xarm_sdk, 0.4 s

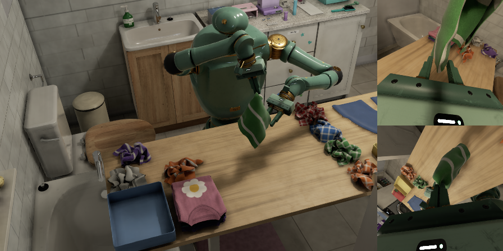R 533 -46 380, 24 24 -94, -49 -81 -33, 2. L 539 6 217, 46 -79 -41, -87 -50 0, 35. Base. Camera 1736 -585 1243, -77 16 -62, 26 96 -7
right.set_servo_cartesian([533.5, -46.2, 380.3, -160.7, -4.1, -32.5])
right.set_gripper_position(14)
left.set_servo_cartesian([539.4, 6.0, 217.4, -179.9, -66.1, -60.1])
left.set_gripper_position(272)
base.move(0.0, 0.0, 0.0)

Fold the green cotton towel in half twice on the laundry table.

right.set_servo_cartesian([533.4, -46.1, 380.4, -160.7, -4.1, -32.6])
right.set_gripper_position(22)
left.set_servo_cartesian([538.9, 5.8, 218.1, -180.0, -66.1, -60.1])
left.set_gripper_position(195)
